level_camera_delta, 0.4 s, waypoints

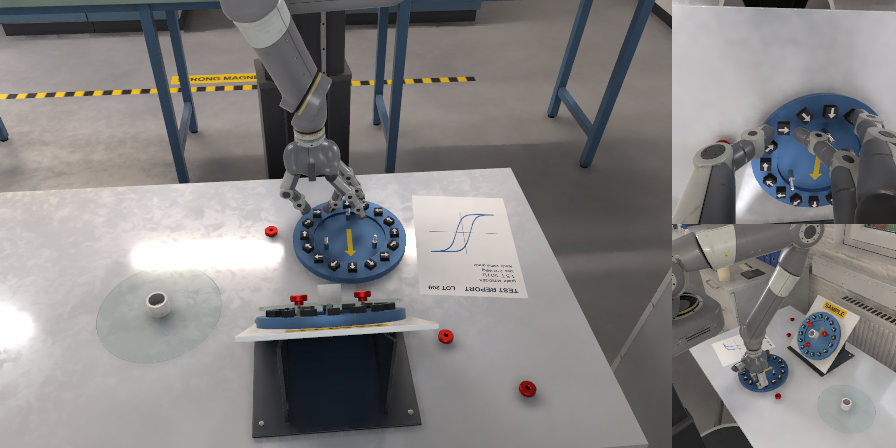R -38 813 922, 5 100 2, 100 -5 3, 24, tips 0 -25 175, 30 96 176, 0 22 178, -30 95 177. Base. Camera 1600, 0 69 73, 100 -1 0

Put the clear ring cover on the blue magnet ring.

R472466476501517500499t500500500i500522486m500500500r500519489 B500500500
